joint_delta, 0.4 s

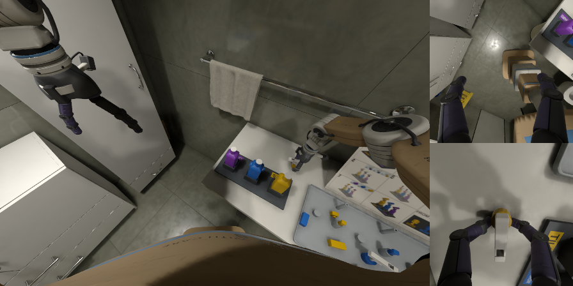R joints 73 30 -127 41 -45 21 -37, 441 -434 17, 0 1 -100, -89 46 0, 28, tips 0 -23 146, 0 22 146. L joints 146 31 -124 113 -71 42 -105, 343 256 426, 0 0 -100, 0 -100 0, 126, tips 0 75 146, 0 -74 147. Torso joints 624. Base. Camera 91 -3 686, 61 -2 -79, -3 -100 0

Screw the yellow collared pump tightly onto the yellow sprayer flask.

R537529522570465464524485t500514495i500480493 B500500500
